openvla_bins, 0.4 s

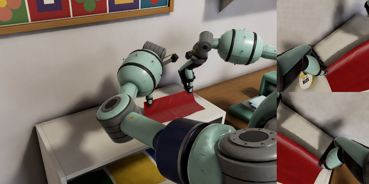R 206 -10 1098, 13 96 26, -49 -16 86, 0, tips 15 38 125, 17 52 126, 6 45 63, -10 43 56. L 38 35 1012, 13 96 25, 49 16 -86, 0, tips 15 -40 126, 19 -52 126, 6 -45 63, -10 -43 56. Camera 566, 0 -88 -48

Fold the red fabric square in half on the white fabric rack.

118 135 150 128 128 128 0 128 128 128 128 128 128 128 128 128 128 128 128 118 135 150 128 128 128 0 128 128 128 128 128 128 128 128 128 128 128 128
